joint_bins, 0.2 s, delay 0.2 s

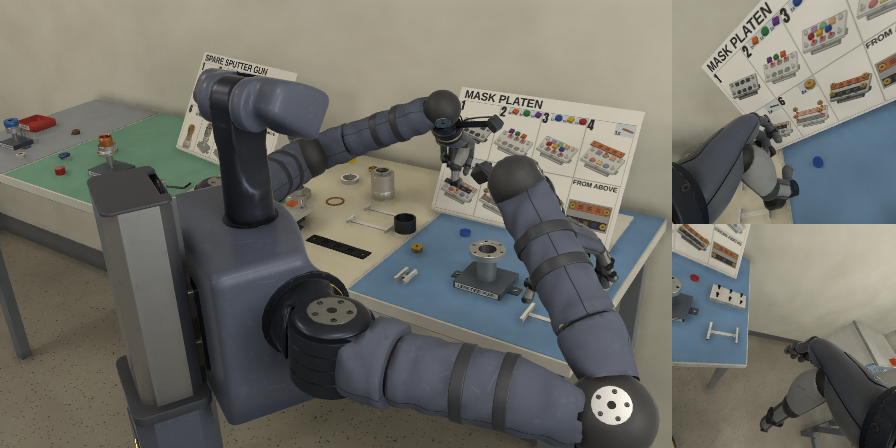R joints 86 53 -51 128 74 -107 65, 449 -205 196, 0 0 -100, 100 0 0, 96, tips 15 -12 123, 21 106 124, 4 106 125, -13 107 122, -28 104 102. L joints 81 44 -61 93 46 -107 73, 617 307 131, -1 0 -100, -76 -65 0, 23, tips 17 -20 106, 17 -73 108, 6 -43 75, -10 -40 66, -21 -39 59. Torso joints 555. Base. Camera -210 -916 785, 35 82 -45, 91 -42 -5

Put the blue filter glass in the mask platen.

128 128 128 128 128 128 128 255 128 128 128 128 128 128 128 128 128 128 128 128 128 128 128 118 129 126 129 121 136 134 61 128 128 128 128 128 128 128 128 128 128 128 128 128 128 128 128 128 128 128
